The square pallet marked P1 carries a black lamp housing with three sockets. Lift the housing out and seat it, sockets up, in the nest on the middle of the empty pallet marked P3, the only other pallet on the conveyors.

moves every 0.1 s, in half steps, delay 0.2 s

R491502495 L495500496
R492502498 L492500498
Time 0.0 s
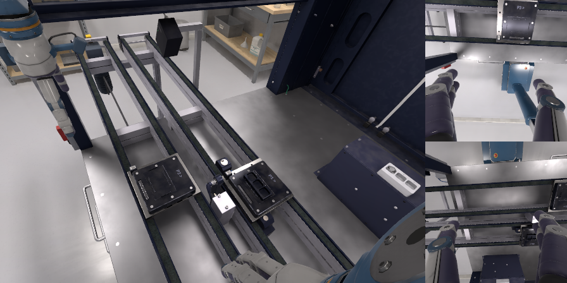C548 R525577247501600499449501586126t500425646i512574647m488574647e456520193 L430580335501600501549500413126t500575645i512426647m488426647e357509289

R490512497e546562520 L494508498e553518510
R491524495e547574518 L494522498e553530510
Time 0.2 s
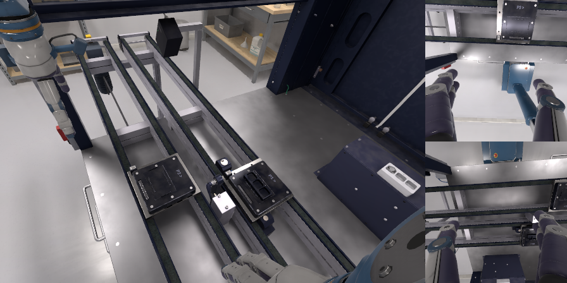C548 R525577247501600499449501586126t500425646i512574647m488574647e456520193 L430580335500600500549500413126t500575645i512426647m488426647e357509289

R491536495e547588518 L494534498e553544510
R493546494e547592518 L494544498e553550512
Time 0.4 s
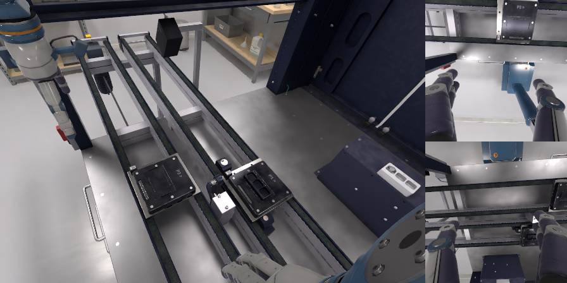C548 R525579247501600500449501586126t500425646i512574647m488574647e456523193 L430582335500600500549500413126t500575645i512426647m488426647e357511289

R492558493e544592520 L494554498e552552514
R491552495e542590519 L494548498e553550512
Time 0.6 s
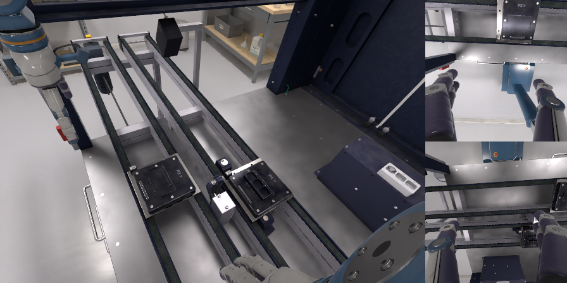C548 R525585247501600499449501586126t500425646i512574647m488574647e456527193 L430588335500600500549500413126t500575645i512426647m488426647e357516289

R492542498e542590519 L494542498e552548509
R493540496e545590518 L492540498e552548509
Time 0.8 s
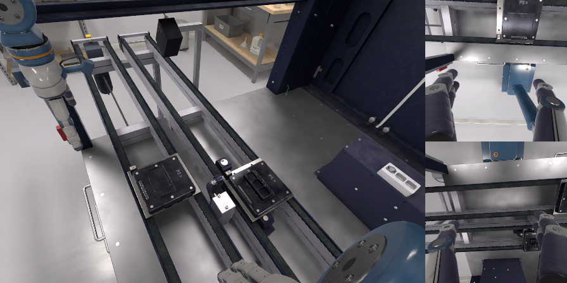C548 R525589247500600499449501586126t500425646i512574647m488574647e456531193 L430592335500600500549500413126t500575645i512426647m488426647e357520290

R493540496e543588517 L492536498e552546509
R493540496e543588517 L494536498e552548509
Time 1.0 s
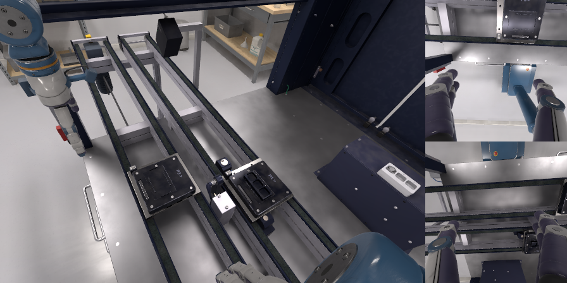C548 R525593247501600499449501586126t500425646i512574647m488574647e456536193 L430597335500600500549500413126t500575645i512426647m488426647e357524290

R493540496e543586517 L496538499e552546509
R493540496e543586517 L494540498e552546509
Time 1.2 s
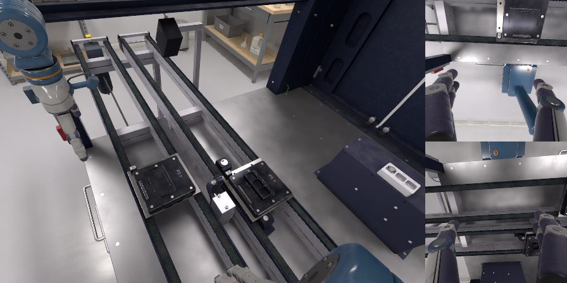C548 R525597247501600499449501586126t500425646i512574647m488574647e456540193 L430601335501600500549500413126t500575645i512426647m488426647e357529290

R493538496e543586517 L494538498e550546509
R491536495e541586516 L494536498e550546509
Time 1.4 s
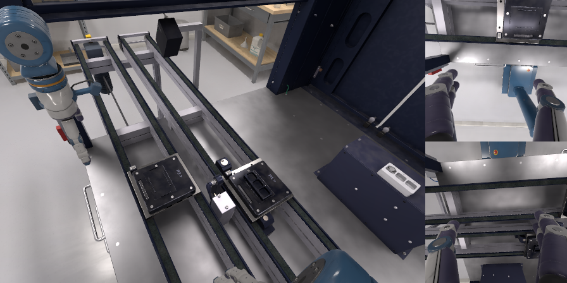C548 R525603247500600499449501586126t500425646i512574647m488574647e456544193 L430606335500600500549500413126t500575645i512426647m488426647e357533290

R491540495e541588516 L494538498e550548509
R493542496e541588516 L494540498e550550509
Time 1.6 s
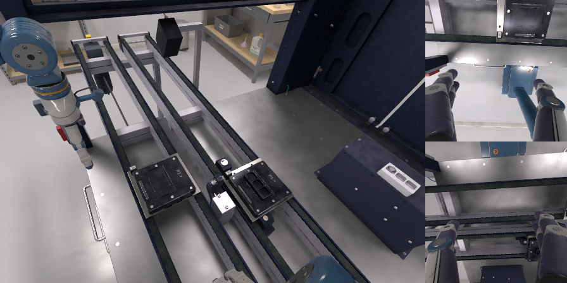C548 R525606247500600499449501586126t500425646i512574647m488574647e456548193 L430609335501600500549500413126t500575645i512426647m488426647e357537290

R495540496e543588517 L494540498e550548509
R495540496e541586516 L494540498e550546509
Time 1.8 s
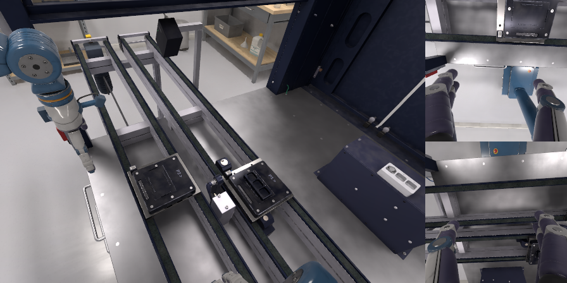C548 R525610247500600499449501586126t500425646i512574647m488574647e456553193 L430613335501600500549500413126t500575645i512426647m488426647e357541290

R493542496e541586516 L495540496e548548508
R493540496e541586516 L495538496e548548508
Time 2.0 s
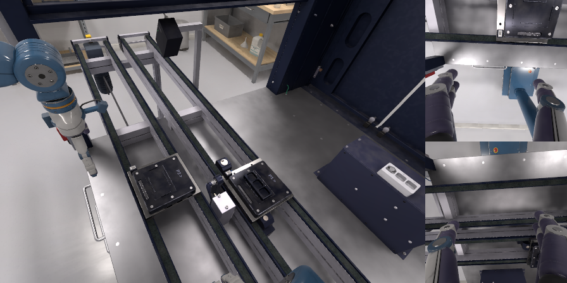C548 R525614247501600499449501586126t500425646i512574647m488574647e457557193 L430618335500600500549500413126t500575645i512426647m488426647e358545290

R493538496e541586516 L494538498e548548508
R493536496e541586516 L494534498e548548508
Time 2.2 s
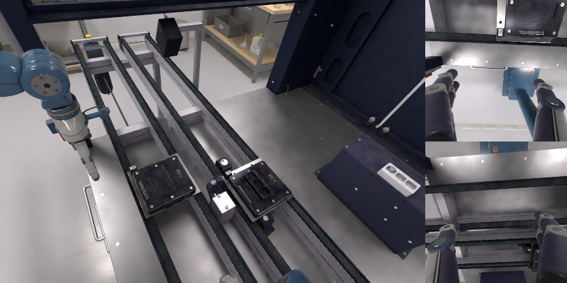C548 R525618247501600499449501586126t500425646i512574647m488574647e457561193 L430622335500600500549500413126t500575645i512426647m488426647e358549290

R493524496e541582516 L494524498e549542504
R493512496e541568516 Le548528506
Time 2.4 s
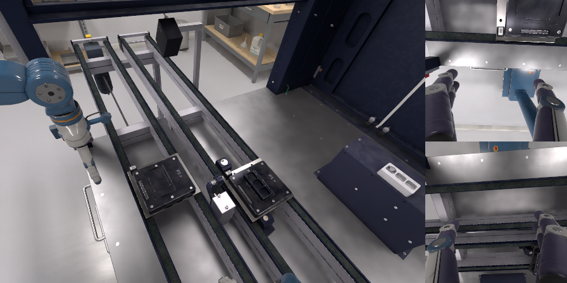C548 R525622247501600499449501586126t500425646i512574647m488574647e457566193 L430626335500600500549500413126t500575645i512426647m488426647e358554290

hold
hold
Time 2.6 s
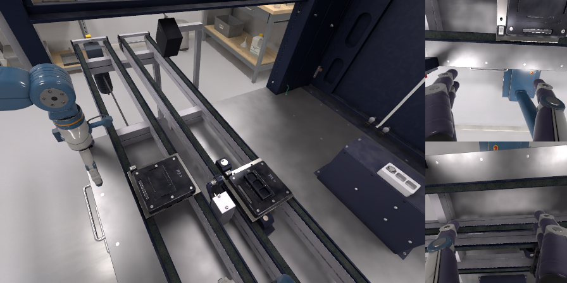C548 R525624247501600499449501586126t500425646i512574647m488574647e457569193 L429627335500600500549500413126t500575645i512426647m488426647e358557289

hold
hold
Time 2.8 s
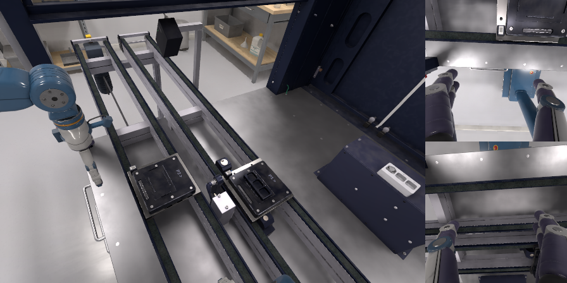C548 R525623247501600499449501586126t500425646i512574647m488574647e457569193 L429627335500600500549500413126t500575645i512426647m488426647e358556289

L513500498501500498500t500498500i500503500m500503500
R493502496 L530500497t500495500i500505500m500505500
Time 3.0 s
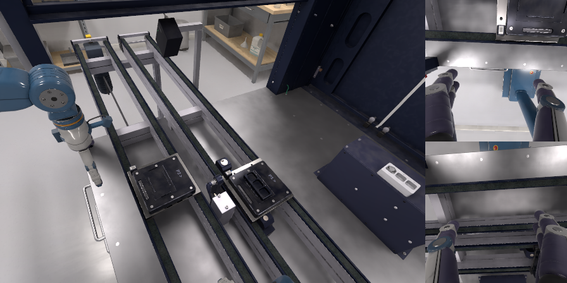C548 R525624247501600499449501586126t500425646i512574647m488574647e457569193 L429627335500600500549500413126t500575645i512426647m488426647e358556289

L545498497503500497500t500495500i500505500m500505500
L549496496t500496500i500505500m500505500
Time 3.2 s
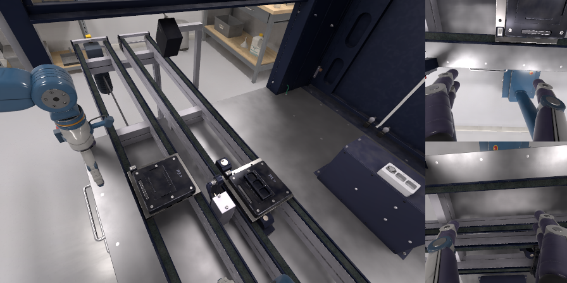C548 R525624247501600499449501586126t500425646i512574647m488574647e457569193 L434627335501600501549500413124t500571646i512430647m488430647e361556288

L553494497503500497500t500499500i500501500m500501500
L557496498502500494500t500494502i500505501m500505501
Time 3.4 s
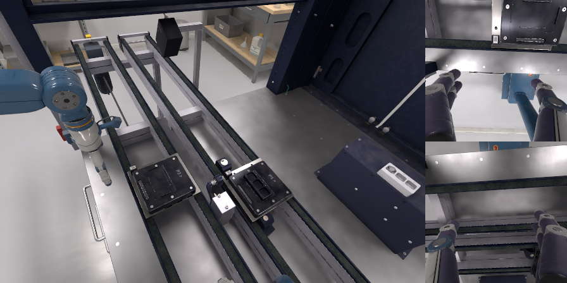C548 R525624247500600499449501586126t500425646i512574647m488574647e457569193 L438627335502600502549501413120t500569646i512432647m488432647e367555287

L564496496502500494500t500498500i500501500m500501500
L568498495504500493500t500495501i500505501m500505501
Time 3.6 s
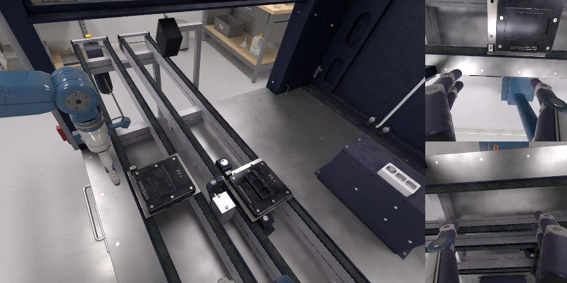C548 R525624247501600499449501586126t500425646i512574647m488574647e457569193 L444626335503600502549501413118t500568646i512433647m488433647e373555285

L573498495504500493500t500501499i500499499m500499499
L575498495504500493500
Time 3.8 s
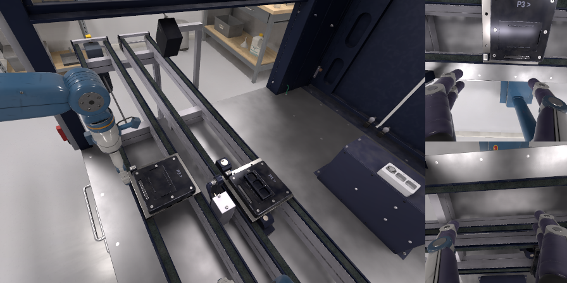C548 R525624247501600499449501586126t500425646i512574647m488574647e457569193 L452626335505600503549501413113t500566647i512436647m488436647e380556284

L577498494505500491500
L579500494505502489500
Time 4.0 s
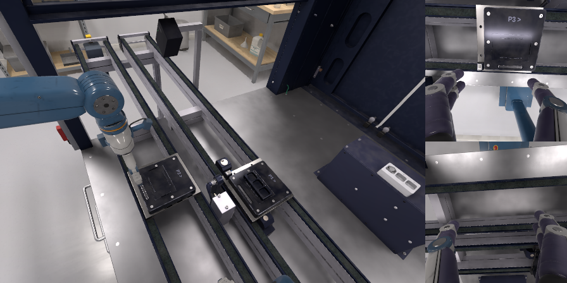C548 R525624247501600499449501586126t500425646i512574647m488574647e457569193 L462626334507600505549501413115t500566646i512435647m488435647e387558283

L580500493508502488500
L581502493508500488500
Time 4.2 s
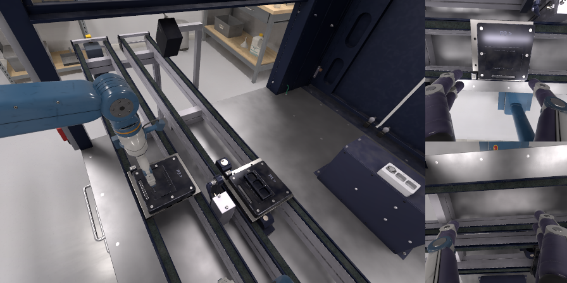C548 R525624247501600499449501586126t500425646i512574647m488574647e457569193 L469626334510599507548501412115t500567646i512434646m488434646e393560281

L581502493508500486500
L583504494509502484500
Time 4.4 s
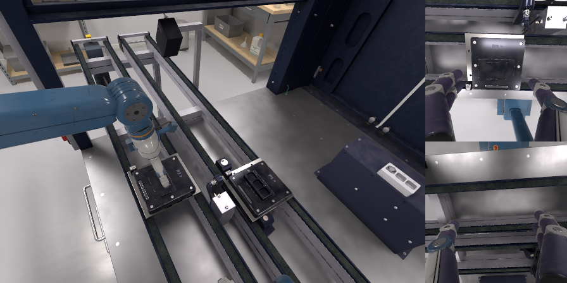C548 R525624247501600499449501586126t500425646i512574647m488574647e457569193 L478626333513599509548502412116t500567646i512434646m488434646e399563280

L583506494511502483500
L581510493512502481500
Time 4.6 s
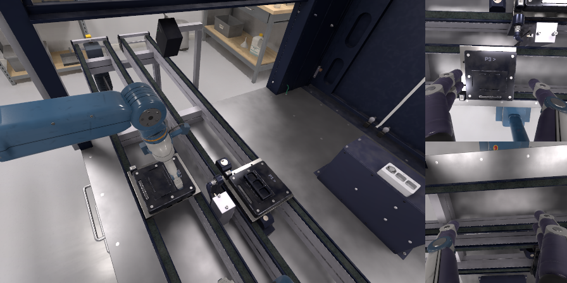C548 R525624247501600499449501586126t500425646i512574647m488574647e457569193 L487627333518598512548502412116t500567646i512434646m488434646e405566279

L581510493513502479500
L580510493513502477500
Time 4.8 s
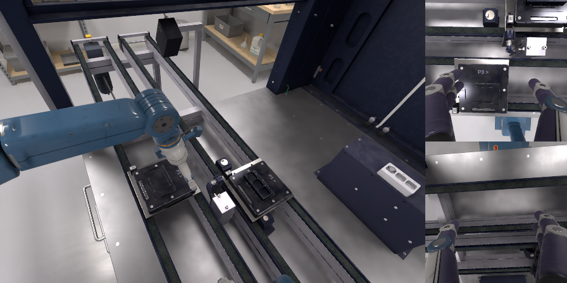C548 R525624247501600499449501586126t500425646i512574647m488574647e457569193 L497628333524596516547503412116t500567646i512434646m488434646e410570279

L580512493516502475500
L577512494516502474500
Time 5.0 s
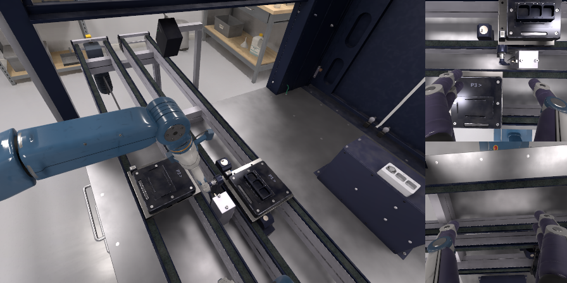C548 R525624247501600499449501586126t500425646i512574647m488574647e457569193 L506629333531593520547503412116t500567646i512434646m488434646e414574278

L571512492519502472500
L569512493519502470500
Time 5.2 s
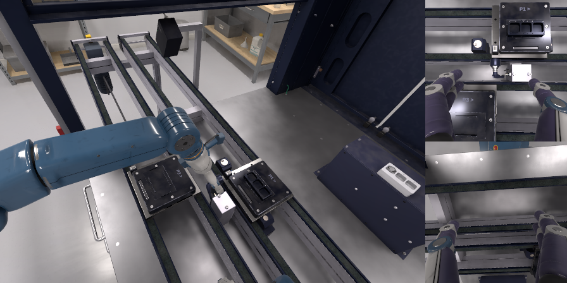C548 R525624247500600499449501586126t500425646i512574647m488574647e457569193 L517630332540588526546504411116t500567646i512434646m488434646e418577277

L565514492519502470500
L562514494519502470500
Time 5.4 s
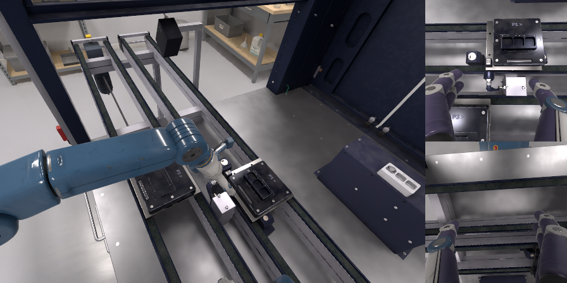C548 R525624247500600499449501586126t500425646i512574647m488574647e457569193 L524631332547583530546506411116t500567646i512434646m488434646e420579275

L560518495520504468500
L556518496520502468500
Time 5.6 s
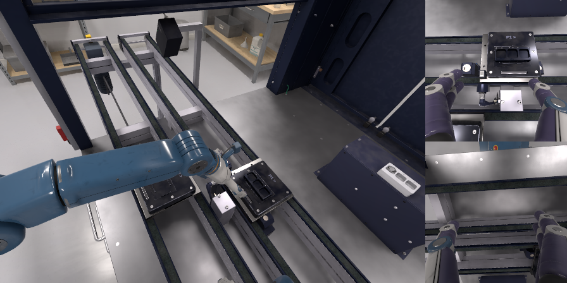C548 R525624247501600499449501586126t500425646i512574647m488574647e457569193 L533633332557574536546507412116t500567646i512434646m488434646e423581274

L550516494519502470500
L546514493519502470500
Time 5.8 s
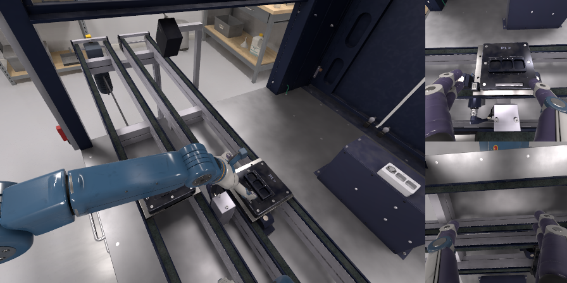C548 R525624247500600499449501586126t500425646i512574647m488574647e457569193 L538635332563568538546508412116t500567646i512434646m488434646e425584273

L539510495519502472500
L531510493516502475500
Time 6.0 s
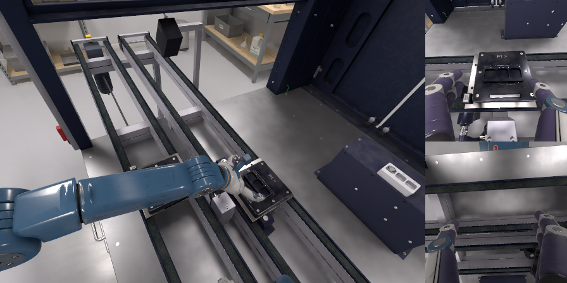C548 R525624247500600499449501586126t500425646i512574647m488574647e457569193 L544636332569559542546509412116t500567646i512434646m488434646e427587272

L514504494511502484500
hold
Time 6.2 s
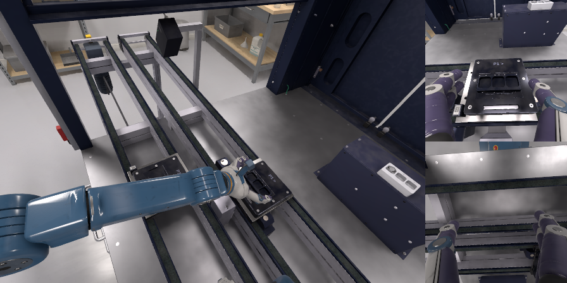C548 R525624247500600499449501586126t500425646i512574647m488574647e457569193 L549637332574550545546510412116t500567646i512434646m488434646e429590271

hold
L487498494501500498500
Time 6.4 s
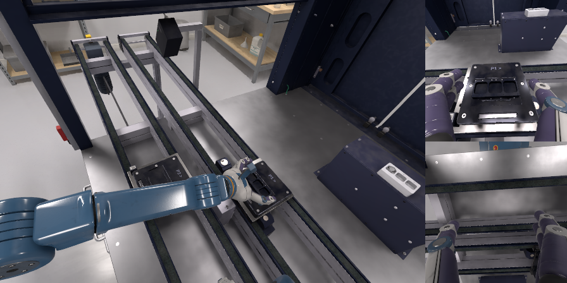C548 R525624247500600499449501586126t500425646i512574647m488574647e457569193 L550637332575548545546510412116t500567646i512434646m488434646e429591271

hold
hold
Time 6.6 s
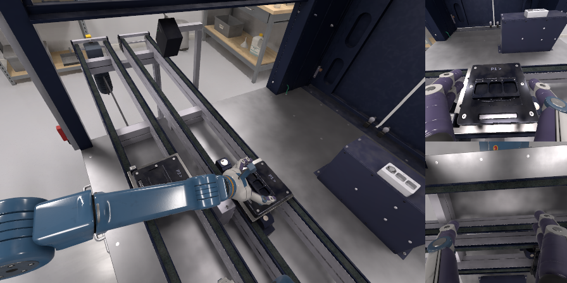C548 R525624247500600499449501586126t500425646i512574647m488574647e457569193 L550637332576547545546510412116t500567646i512434646m488434646e429590271

hold
hold
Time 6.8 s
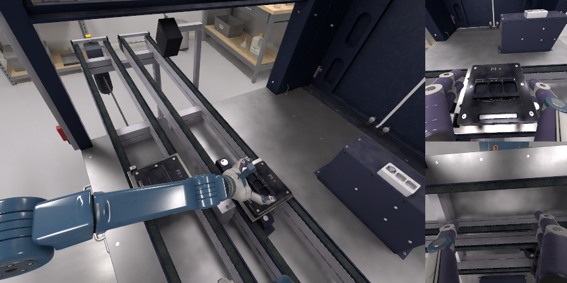C548 R525624247500600499449501586126t500425646i512574647m488574647e457569193 L550637332576547545546510412116t500567646i512434646m488434646e429590271

L488498492
L486496492
